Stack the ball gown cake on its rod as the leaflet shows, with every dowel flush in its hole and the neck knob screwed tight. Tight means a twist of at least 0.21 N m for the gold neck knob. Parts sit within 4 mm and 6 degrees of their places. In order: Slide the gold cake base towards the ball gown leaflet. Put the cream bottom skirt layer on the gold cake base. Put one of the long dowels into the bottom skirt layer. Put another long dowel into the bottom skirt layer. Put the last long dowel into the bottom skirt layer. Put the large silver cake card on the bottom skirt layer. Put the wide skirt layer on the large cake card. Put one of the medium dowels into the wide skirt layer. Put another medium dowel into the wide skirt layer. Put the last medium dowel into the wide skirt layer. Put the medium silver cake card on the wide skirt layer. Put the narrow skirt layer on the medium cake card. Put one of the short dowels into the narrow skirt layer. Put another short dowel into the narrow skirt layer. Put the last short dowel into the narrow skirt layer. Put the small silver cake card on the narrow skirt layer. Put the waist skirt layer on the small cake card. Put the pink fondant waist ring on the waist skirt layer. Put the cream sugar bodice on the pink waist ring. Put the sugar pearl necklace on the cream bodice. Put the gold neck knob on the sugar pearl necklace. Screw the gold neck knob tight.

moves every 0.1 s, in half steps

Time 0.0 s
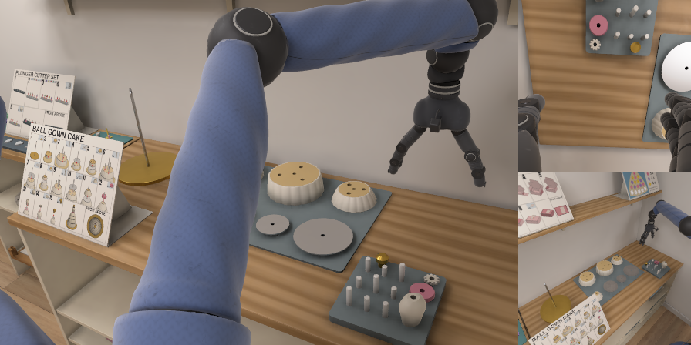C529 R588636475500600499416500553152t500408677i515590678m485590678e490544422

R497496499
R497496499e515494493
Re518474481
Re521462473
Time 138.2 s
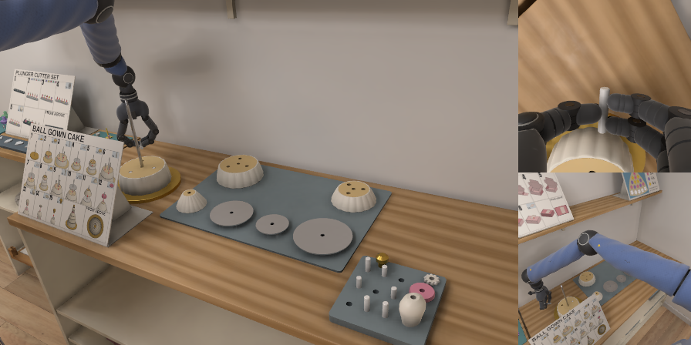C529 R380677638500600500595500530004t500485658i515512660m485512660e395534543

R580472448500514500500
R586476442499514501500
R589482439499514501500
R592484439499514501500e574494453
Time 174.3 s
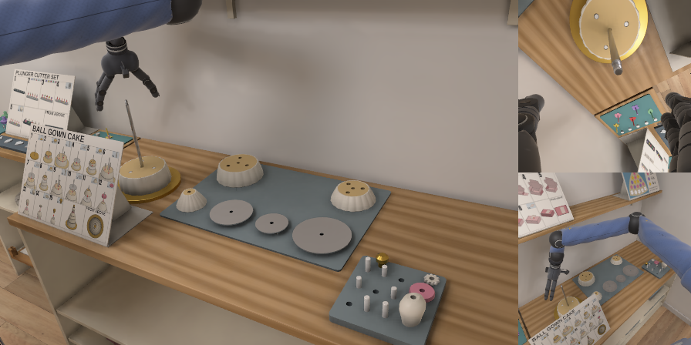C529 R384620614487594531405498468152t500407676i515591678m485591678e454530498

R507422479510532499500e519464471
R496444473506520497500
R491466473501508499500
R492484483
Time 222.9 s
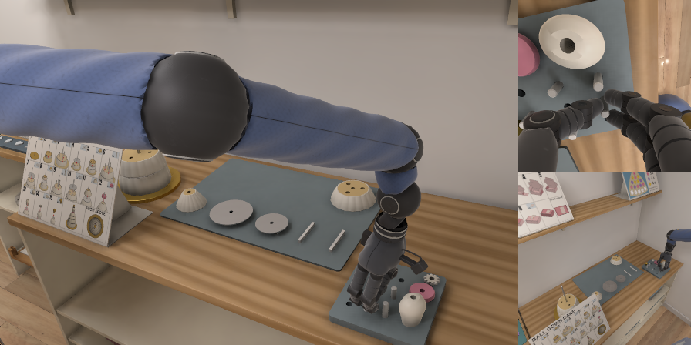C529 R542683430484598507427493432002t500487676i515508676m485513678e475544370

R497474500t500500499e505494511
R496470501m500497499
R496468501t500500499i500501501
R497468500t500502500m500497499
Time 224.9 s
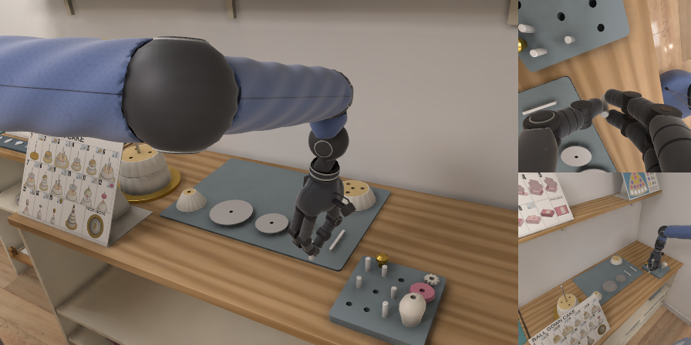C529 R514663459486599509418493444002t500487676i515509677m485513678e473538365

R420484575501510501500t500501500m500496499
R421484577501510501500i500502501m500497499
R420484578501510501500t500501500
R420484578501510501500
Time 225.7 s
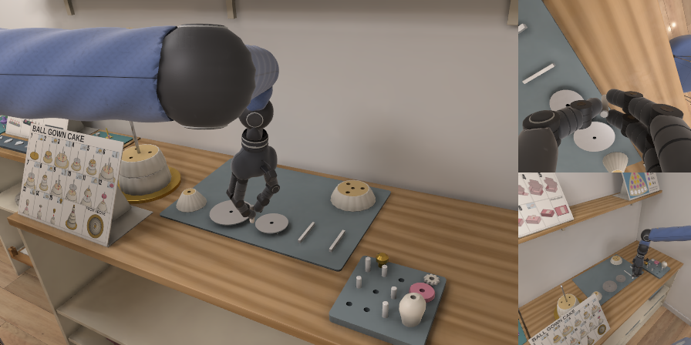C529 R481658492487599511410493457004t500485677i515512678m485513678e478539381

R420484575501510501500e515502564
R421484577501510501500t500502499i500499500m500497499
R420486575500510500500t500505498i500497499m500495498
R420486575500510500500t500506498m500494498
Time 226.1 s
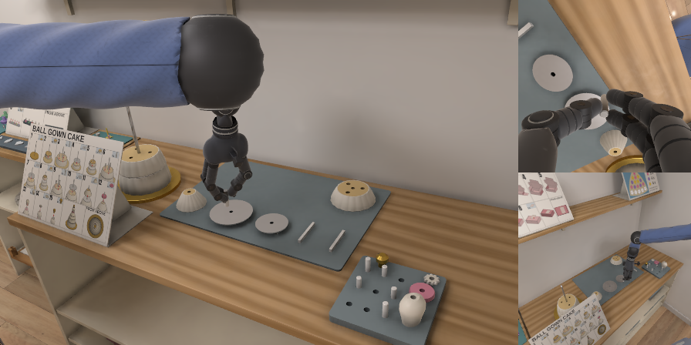C529 R464656509488599512407493464003t500486676i515511677m485513678e481539396

R420486575501508501500
R418484576501508501500t500504499e504506579
R420486575501510501500t500502499m500495498e503500583
R418486576501510501500i500501500
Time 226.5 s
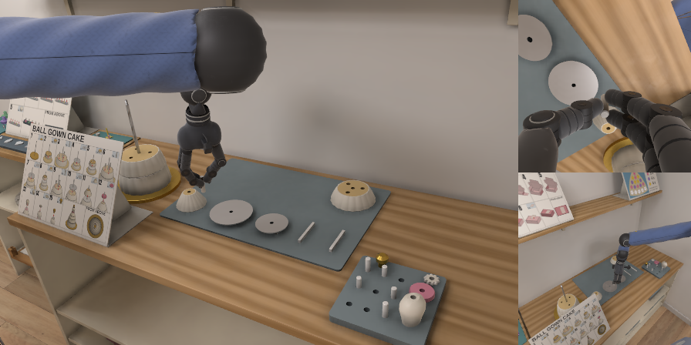C529 R449653523489599513405493469002t500487676i515509677m485513678e482540414

R418486574500510500500t500501500m500496499
R418484574500510500500t500501500i500502501m500497499
R415488574501510501500t500502500i500501501m500496499
R415488574501510501500t500502499e484506596
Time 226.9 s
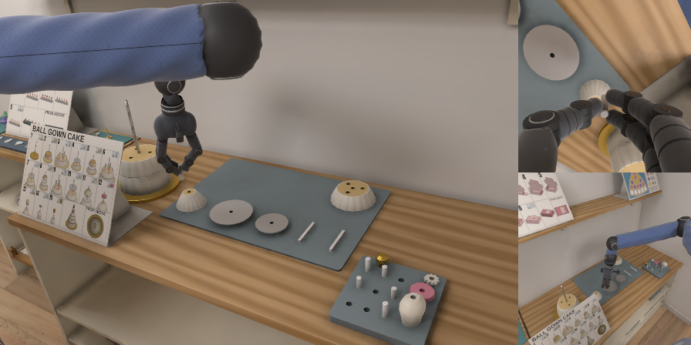C529 R430651542489598514403493478004t500486677i515511677m485513678e480542434

R417488572500510500500m500497499e481498599
R417488575501510499500t500501499
R414490572500510500500t500501500i500501500
R415488571501510501500m500498499
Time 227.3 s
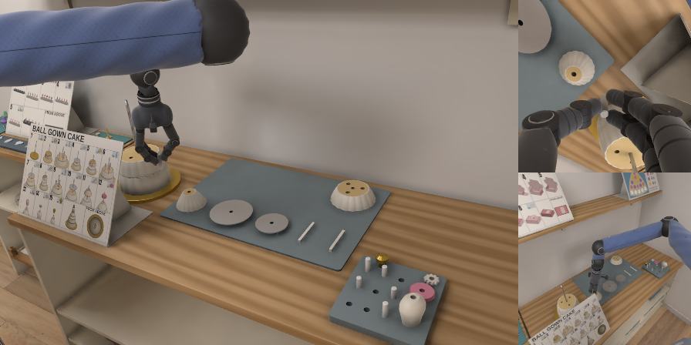C529 R414649556491599514401493484004t500485676i515511678m485513678e475542457

R415490571501510501500t500501500e466506591
R415492571501512499500e459504598
R414492572501512499500e456504595
R414496572500510500500e450508595
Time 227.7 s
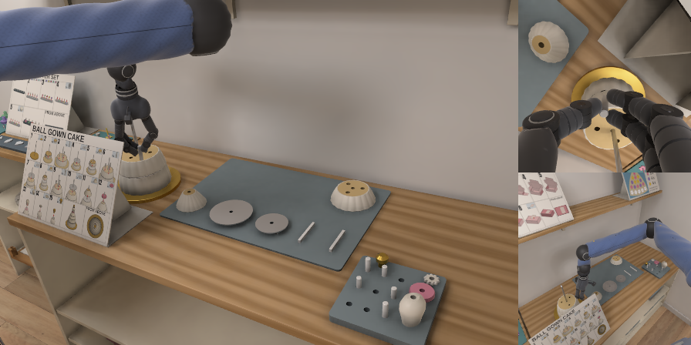C529 R394648573492599515400493494005t500485677i515512678m485513678e466543478

R420498572501508501500e448508590
R432504565e454514573
R457510553503502500500
R478510532
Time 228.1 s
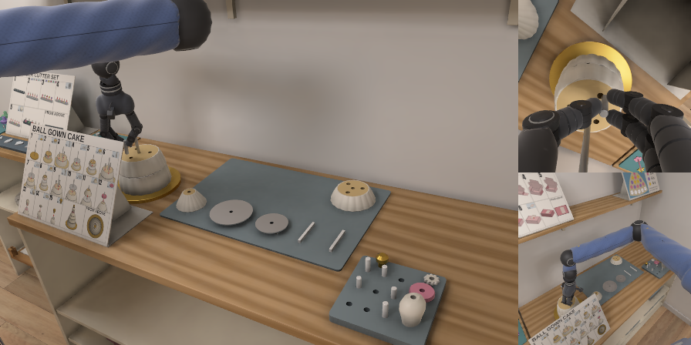C529 R381649586492599515400493497005t500485677i515512678m485513678e456544494

R493502513
hold
hold
hold
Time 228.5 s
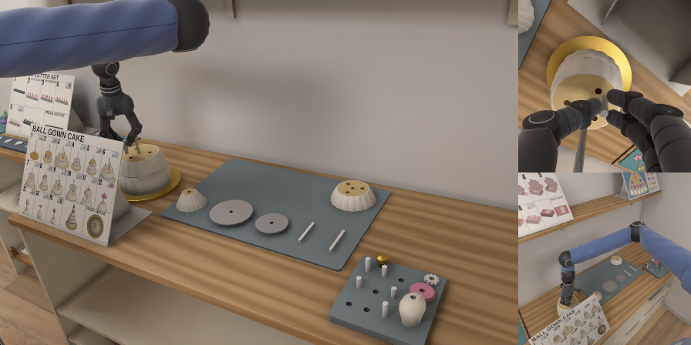C529 R380650589492598516400492498005t500485677i515512678m485513678e455545496

R501506501496500496500e490490515
R507512502490500493500e478478532
R506510500490500493500e477474534
R504508499493500493500e483474525
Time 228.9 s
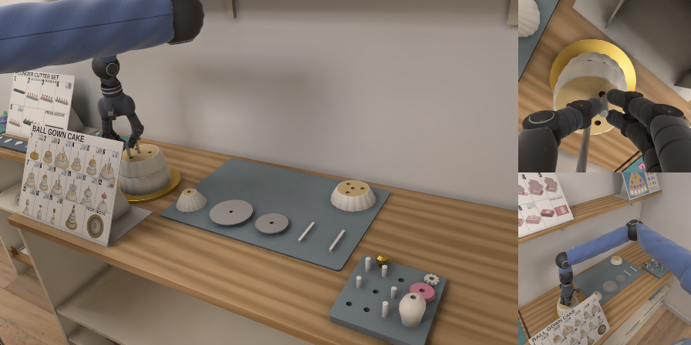C529 R382652589496599511400496498005t500485677i515512678m485513678e452541500

hold
hold
hold
hold
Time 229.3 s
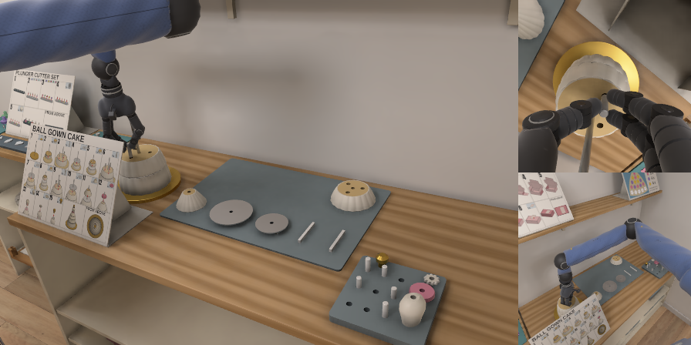C529 R382653589498599510400498498005t500485677i515512678m485513678e451539502

hold
hold
hold
R497500500
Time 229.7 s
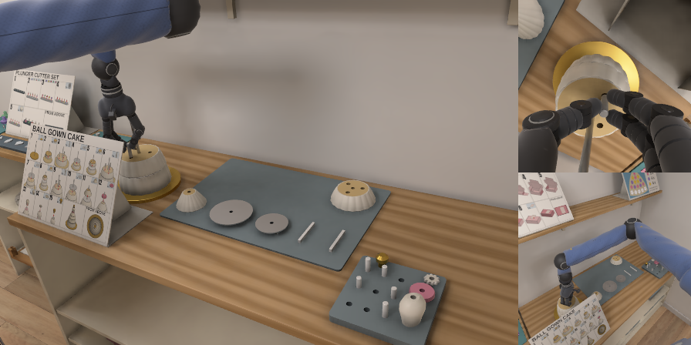C529 R382653589498600510400498498005t500485677i515512678m485513678e451539502

hold
R496498499
hold
hold
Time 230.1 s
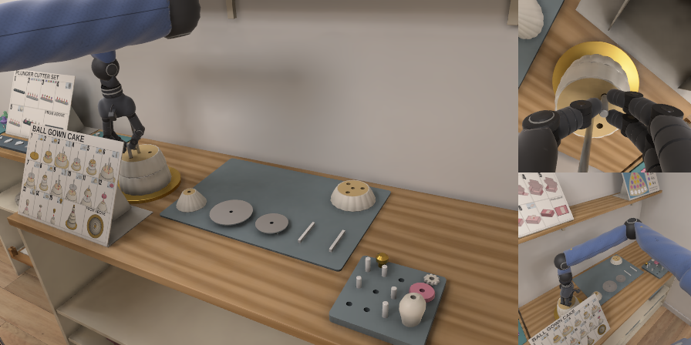C529 R382653589498599510400498498005t500485677i515512678m485513678e450539502

R497500500
R499502499
R499504499
R497504497
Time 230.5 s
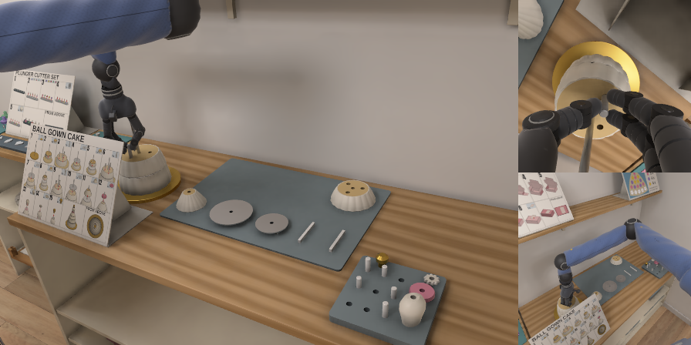C529 R382654589498599510400498498005t500485677i515512678m485513678e451539502

R496506499
R496508499
hold
hold
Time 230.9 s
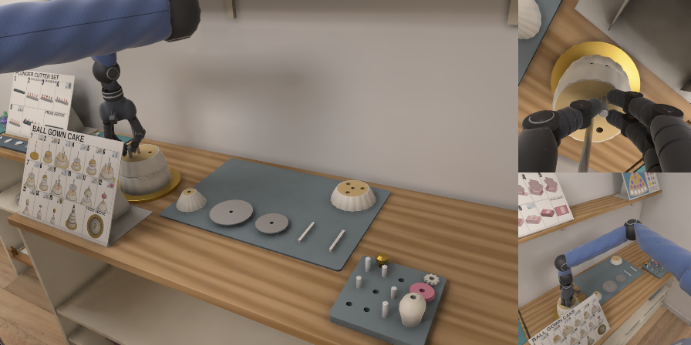C529 R382656589498599510400498498005t500485677i515512678m485513678e450541502

hold
hold
hold
R499498499
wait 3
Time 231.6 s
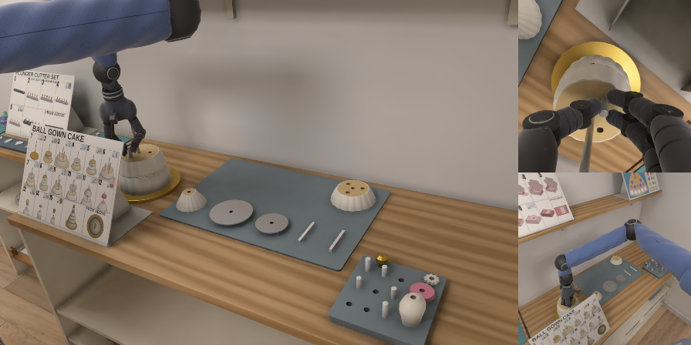C529 R382656589498599510400498498005t500485677i515512678m485513678e451541502

R497504500500494500500
R497510500500486500500
R497514500499482499500
R499512501499480499500
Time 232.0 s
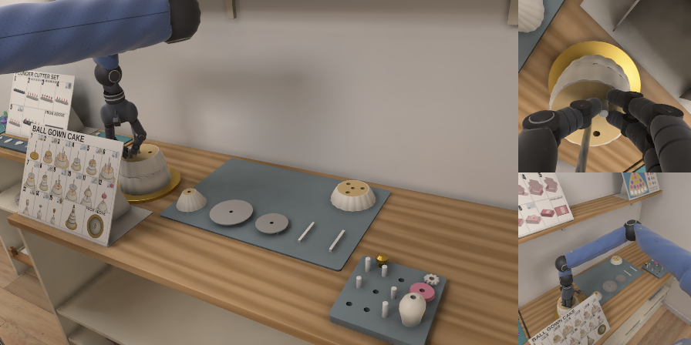C529 R382658589497600509401498490005t500485677i515512678m485513678e450541502

R499510501500484500500
R497506500500490500500
hold
hold
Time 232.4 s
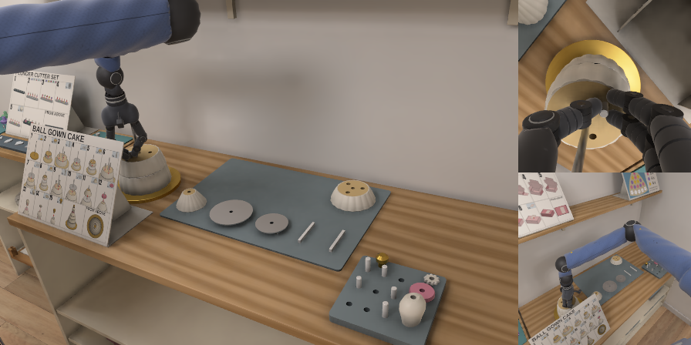C529 R382660589496600508402498481005t500485677i515512678m485513678e450542503

hold
Rm500499500
Rt500500501m500499500
Rt500498500i500502500m500502500
Rt500497500i500503500m500503500
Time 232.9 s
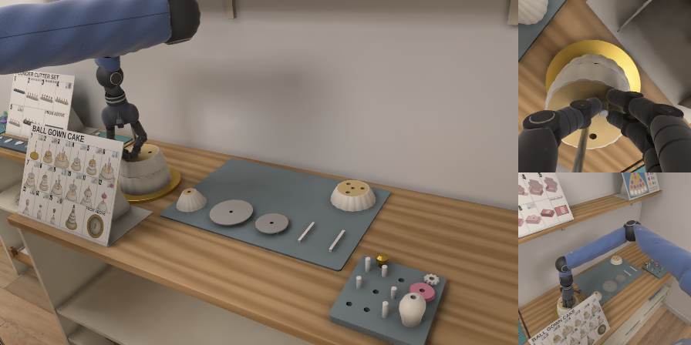C529 R382660589496600508402498481005t500485677i515512678m485513679e450542503

Rt500496499i500505500m500504499
Rt500493500i500508500m500507500
Rt500495500m500506500
hold
